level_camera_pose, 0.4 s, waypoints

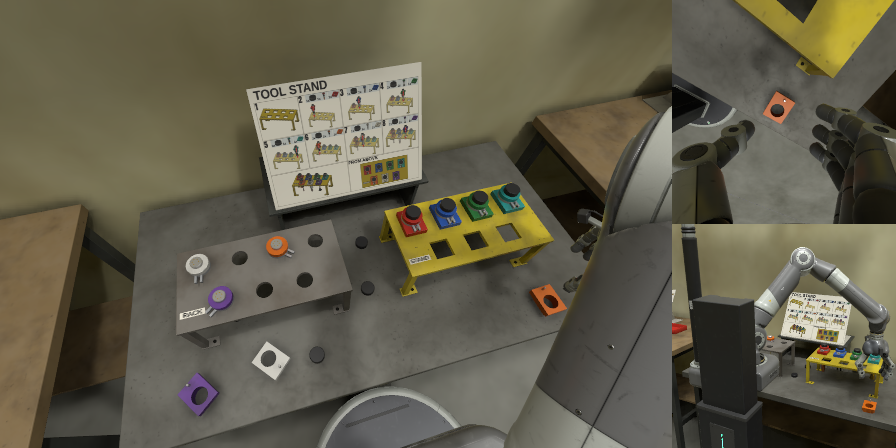R 561 658 300, 0 100 5, 69 -4 72, 79, tips 0 -52 176, 30 50 178, 0 50 178, -30 50 178. Base. Camera 839, 0 84 54, 100 0 0
R640664325500600505569496572079t500500500i500500500m500500500r500500500 B500500500

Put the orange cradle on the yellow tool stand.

R642681321501600500595499532079
